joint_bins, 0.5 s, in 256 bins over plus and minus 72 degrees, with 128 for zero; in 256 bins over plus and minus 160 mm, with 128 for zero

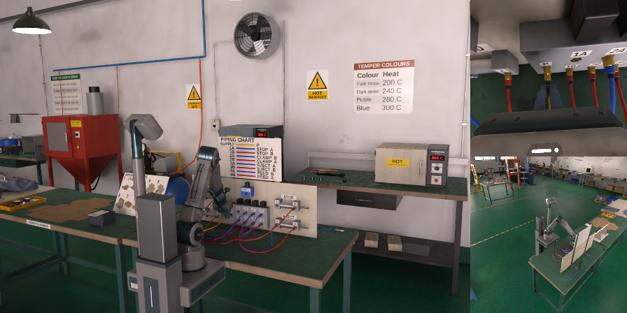R joints 1 26 21 114 -56 20 66, 611 125 903, 50 0 -86, 0 -100 0, 6. Torso joints 456. Base. Camera -1316 -1063 1625, 85 50 -16, 50 -87 -3

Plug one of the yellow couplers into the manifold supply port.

128 128 127 128 127 127 129 67 128 128 128 128
